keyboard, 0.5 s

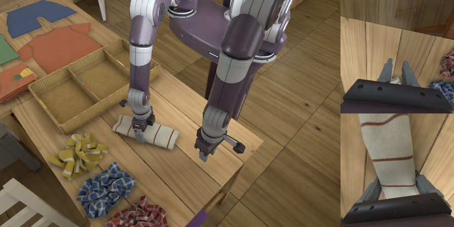R -110 813 531, 0 100 0, 33 0 94, 84. L 122 709 370, 0 100 0, -73 -1 -69, 28. Base. Camera 831, 0 79 61, 100 1 0

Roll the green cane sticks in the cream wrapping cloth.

R> x13
